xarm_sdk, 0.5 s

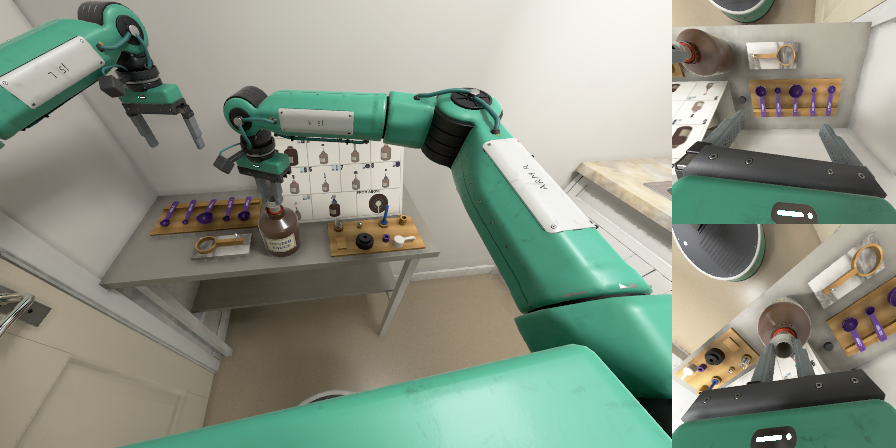R 601 67 184, 0 0 -100, 50 86 0, 27. L 720 278 293, 0 0 -100, 26 97 0, 110. Camera 136 -13 548, 68 -12 -72, -18 -98 0
right.set_servo_cartesian([601.1, 67.2, 183.8, -179.8, -0.1, 149.8])
right.set_gripper_position(206)
left.set_servo_cartesian([719.6, 278.1, 292.9, -179.8, 0.0, 165.0])
left.set_gripper_position(850)

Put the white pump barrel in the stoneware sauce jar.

right.set_servo_cartesian([600.6, 68.1, 170.8, -179.8, -0.1, 149.8])
right.set_gripper_position(148)
left.set_servo_cartesian([719.6, 277.8, 293.0, -179.9, 0.0, 165.0])
